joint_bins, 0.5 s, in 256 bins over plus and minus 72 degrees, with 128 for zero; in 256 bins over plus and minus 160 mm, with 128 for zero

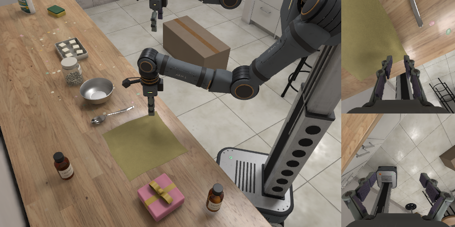R joints 50 0 54 0 -104 0, 641 -217 1065, 0 0 -100, 0 -100 0, 106. L joints 26 2 76 2 -102 14, 552 234 970, 0 0 -100, 25 -97 0, 31. Torso joints 894. Camera 323 967 1768, 14 -66 -73, -98 -22 1

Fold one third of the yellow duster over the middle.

128 128 128 128 128 128 255 127 128 117 128 140 128 74 128
